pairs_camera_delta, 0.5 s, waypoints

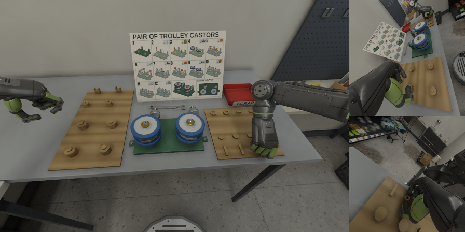R 311 124 551, 0 67 75, 7 74 -66, 11, tips 17 29 107, 18 65 108, 7 44 74, -10 40 66, -21 39 59. L -368 1 432, 0 66 75, -83 42 -36, 13, tips 18 -27 106, 17 -67 107, 6 -44 75, -10 -40 66, -22 -39 59. Base. Head 0 48. Camera 490, 0 -67 -75

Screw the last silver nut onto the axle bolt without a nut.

R: position x=+0 y=+0 z=+0 rotation rx=+0.1 ry=+0.0 rz=+0.0 grip=-9 thumb thumb_x=+0 thumb_y=+5 thumb_z=+0 index index_x=+1 index_y=-9 index_z=+0 middle middle_x=+0 middle_y=+0 middle_z=-1 little little_x=+0 little_y=+0 little_z=+0 | L: position x=+0 y=+0 z=+0 grip=+1 thumb thumb_x=+0 thumb_y=+0 thumb_z=+0 index index_x=+0 index_y=+0 index_z=+0 middle middle_x=+0 middle_y=+0 middle_z=+0 ring ring_x=+0 ring_y=+0 ring_z=+0 little little_x=+0 little_y=+0 little_z=+0 | base forward=+0 left=+1 turn_left=+0.0 | head pan=+0.2 tilt=-0.1
